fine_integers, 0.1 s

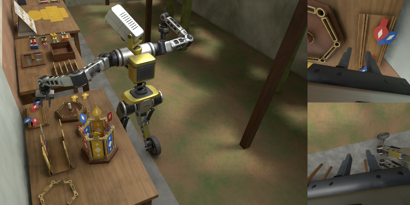R 345 -436 297, 0 0 -100, -100 9 0, 39. L 99 665 115, 9 15 -98, 24 95 17, 38. Base. Camera -1370 711 1233, 65 -42 -63, -50 -86 5
34463,-43623,29650,-21192,23172,20,3891,9859,66493,11474,3890,30387,2515,3802,0,0,0

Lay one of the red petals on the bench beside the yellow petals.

34464,-43633,29632,-21196,23178,21,3891,7026,70075,11567,3543,30537,3234,3602,4,0,-1
